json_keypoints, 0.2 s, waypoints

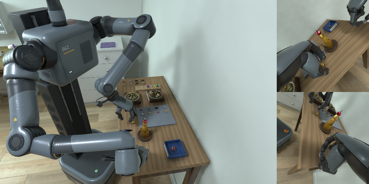R 535 -190 784, 0 0 -100, -6 100 0, 3, tips 17 31 107, 25 58 109, 6 44 66, -13 42 59. L 380 -14 829, 0 0 -100, -94 -35 0, 29, tips 17 -24 124, 26 -69 124, 6 -70 124, -13 -40 66. Base. Camera 709 -512 1441, -37 72 -59, 89 45 0
{"right": {"points": [534.3, -190.2, 903.6, 535.2, -201.9, 783.6, 533.9, -178.7, 783.5], "thumb": [17.3, 31.0, 107.3], "index": [24.9, 57.7, 108.9], "middle": [5.6, 43.8, 65.9], "ring": [-13.4, 41.5, 58.9]}, "left": {"points": [379.7, -14.3, 949.3, 356.5, -22.8, 829.3, 402.9, -5.6, 829.3], "thumb": [16.6, -23.7, 123.6], "index": [25.6, -69.5, 124.4], "middle": [5.6, -69.9, 124.3], "ring": [-13.1, -40.0, 66.4]}, "base": [0.0, 0.0, 0.000]}

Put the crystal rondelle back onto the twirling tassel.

{"right": {"points": [533.5, -186.3, 911.4, 534.3, -196.3, 791.4, 533.2, -176.4, 791.4], "thumb": [18.1, 34.8, 106.0], "index": [25.0, 54.6, 107.2], "middle": [5.6, 43.8, 65.8], "ring": [-13.2, 41.1, 59.0]}, "left": {"thumb": [16.7, -23.6, 123.6], "index": [25.6, -70.3, 124.4], "middle": [5.6, -69.5, 124.3], "ring": [-13.2, -39.9, 66.5]}}
